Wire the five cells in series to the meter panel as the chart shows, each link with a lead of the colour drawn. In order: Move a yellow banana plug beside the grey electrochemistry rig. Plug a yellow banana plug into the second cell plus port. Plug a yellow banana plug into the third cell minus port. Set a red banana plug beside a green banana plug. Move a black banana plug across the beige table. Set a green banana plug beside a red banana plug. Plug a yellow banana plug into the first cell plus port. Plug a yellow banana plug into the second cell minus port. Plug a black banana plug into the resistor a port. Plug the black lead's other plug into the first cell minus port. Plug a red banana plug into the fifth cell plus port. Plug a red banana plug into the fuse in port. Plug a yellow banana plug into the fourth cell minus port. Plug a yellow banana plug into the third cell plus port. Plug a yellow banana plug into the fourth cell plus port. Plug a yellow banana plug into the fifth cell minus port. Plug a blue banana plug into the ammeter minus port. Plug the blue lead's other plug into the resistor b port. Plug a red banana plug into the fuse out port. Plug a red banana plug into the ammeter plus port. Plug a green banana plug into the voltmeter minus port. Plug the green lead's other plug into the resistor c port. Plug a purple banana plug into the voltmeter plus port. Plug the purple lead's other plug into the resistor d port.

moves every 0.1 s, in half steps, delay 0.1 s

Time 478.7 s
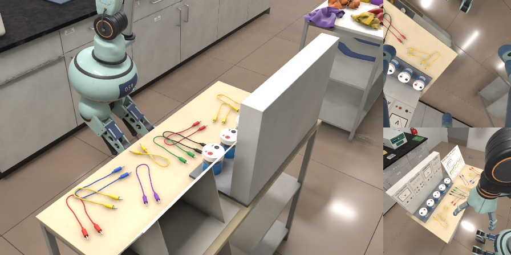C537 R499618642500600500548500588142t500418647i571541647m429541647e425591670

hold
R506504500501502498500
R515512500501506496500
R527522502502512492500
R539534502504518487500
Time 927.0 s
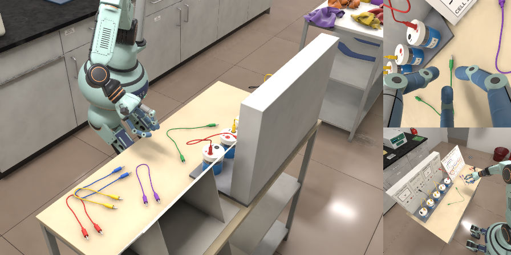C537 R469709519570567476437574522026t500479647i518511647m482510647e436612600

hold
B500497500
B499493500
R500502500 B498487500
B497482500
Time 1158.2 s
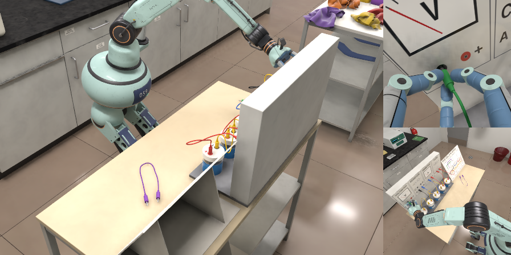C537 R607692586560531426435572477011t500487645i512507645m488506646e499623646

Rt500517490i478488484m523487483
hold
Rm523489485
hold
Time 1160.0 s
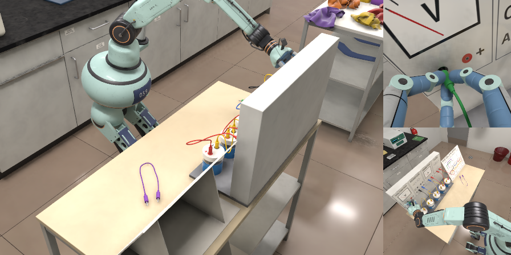C537 R608691585560531426435572477007t500489644i511506644m490506645e500624646

R509502490
R510502488
R509502490
R509502490
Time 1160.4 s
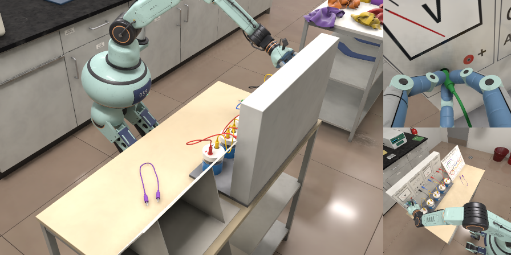C537 R609691584560531426435572477007t500489644i510506644m490506645e500625646

R509502490
R509502490
hold
hold
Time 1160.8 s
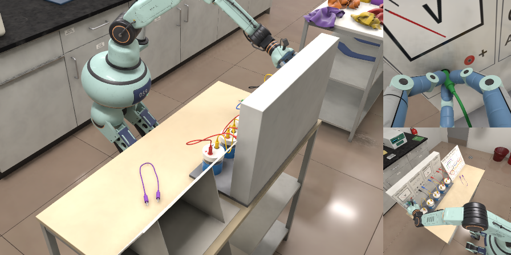C537 R609691585560531426435572477007t500490644i510506644m490506645e500625646

hold
R507502492
R504502495
R503502497
R501502498
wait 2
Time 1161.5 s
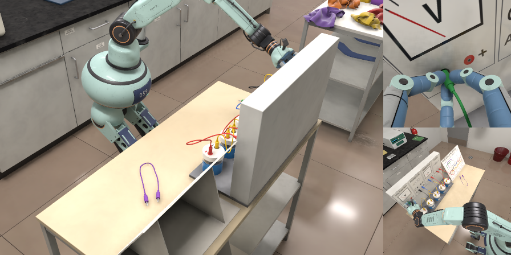C537 R609691585560530426435572477007t500489644i511506644m490506645e500624646

hold
R501500498
R500500500
hold
R497500501t500514492i477490484m524489483
hold
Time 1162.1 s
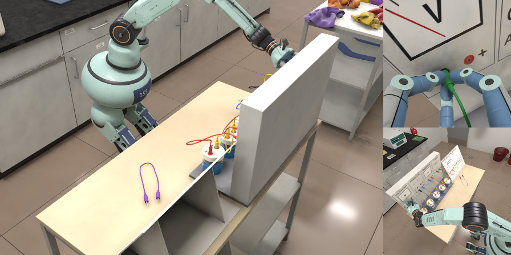C537 R609691585560531426435572477007t500489644i511506644m489506645e500624646

hold
hold
hold
hold
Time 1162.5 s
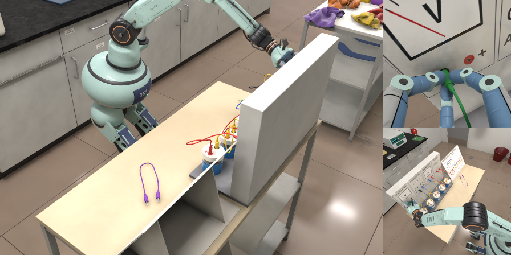C537 R609691585560530426435572477007t500489644i511506644m489506645e500624646

hold
hold
hold
hold
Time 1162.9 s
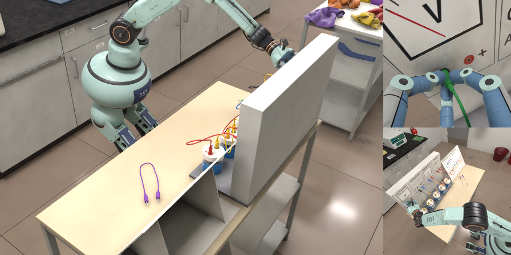C537 R609691585560530426435572477007t500489644i511506644m489506645e500624646

hold
Rt500509495i484493491m516493490
Rt500502499i496498498m504498498
Rt500498500i501501500m499501500
Rt500498500i502501500m499501500
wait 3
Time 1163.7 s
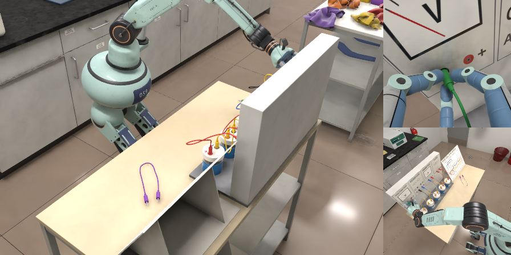C537 R609691585560531426435572477013t500486645i513507645m487507645e500624646

hold
R498502499t500497500i502502500m497502500
hold
R497500501
R496498505t500498500i502501500m497502500
R499492510500496500500t500497501i503501501m497502501
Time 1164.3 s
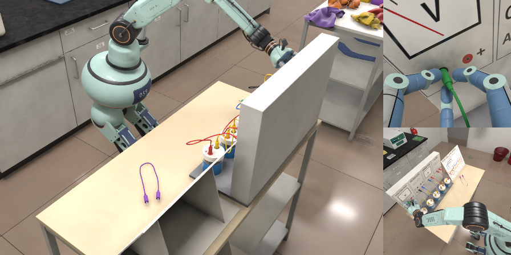C537 R608692585560531426435572477019t500483645i515509645m484509645e500624646

R500484515499492502500t500496501i503502501
R494476519498486508500t500497502
R487474523496480513500t500498501i502501501
R481476519495476517500t500498501
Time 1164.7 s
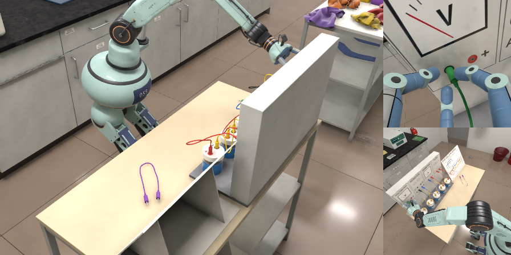C537 R607687590566533432434568469025t500479646i518510646m482510646e495618647

R483484514494476519500t500499500m499501500
R489494507496484513500i501501500
hold
hold
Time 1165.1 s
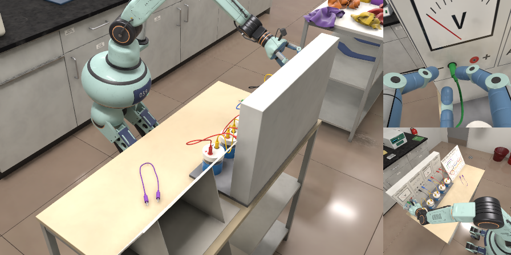C537 R605685592570537439432561459027t500478646i519511646m481511646e490614647

hold
R491490508498490508500i499500500m501500500
R485480516495478515500t500504499i495497498m505497498
R477478520494472519500t500499500i501500500m499500500
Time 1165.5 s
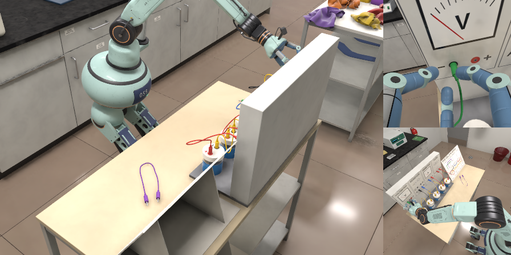C537 R603683594572540444432556453026t500479646i518511646m482510646e487611647

R476482518492472519500t500500501i500500501m499500501
R476486518492474520500i502501501
R476488518490474520500
R476492518490472518500
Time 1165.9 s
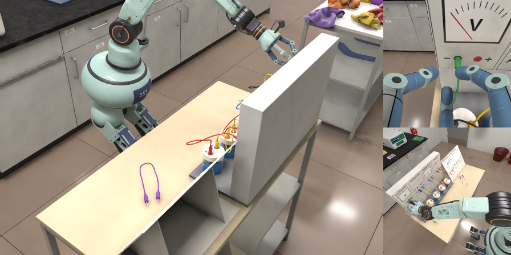C537 R598680598576547455436543436027t500479647i519511646m481510647e479606647

R476496518492472519500t500500499
R474500517492474520500
R472502516490472520500
R472506514492472519500
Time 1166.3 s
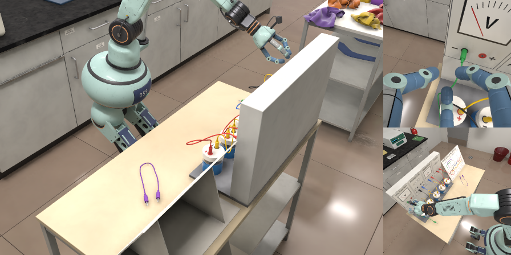C537 R593680602577555468446529421027t500479646i519511646m481510647e473602647

R471508512492472519500
R471510512492474520500
R471510514490474520500
R471510512490474520500
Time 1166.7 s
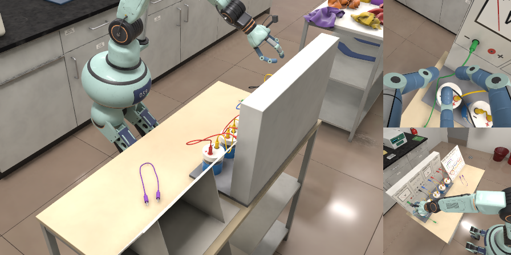C537 R586682606574564479460516410027t500479646i519511646m481510647e469600647

R474512511492472520500
R476514511492472520500
R476514511492474519500
R476514511492474519500
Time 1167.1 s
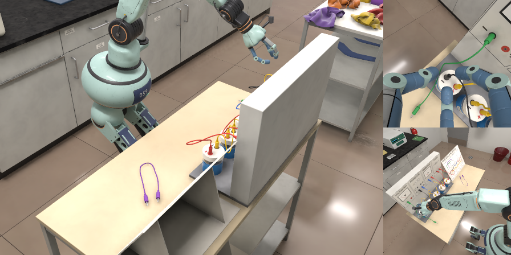C537 R580685609567573488477505403027t500479646i519511646m481510647e468599647

R476512509492472519500
R479514508494470519500
R481514507494472519500
R483516507494472519500
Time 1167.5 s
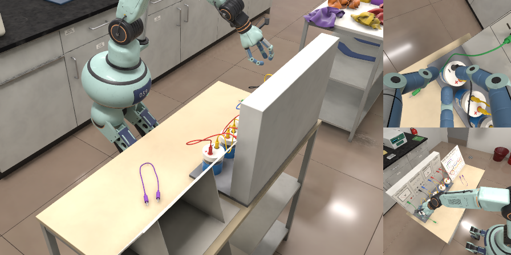C537 R575689611558582498498498400027t500479646i519511646m481510647e468600646

R485518508494472519500
R485520508494472519500
R485520508494472519500
R483522507496472520500
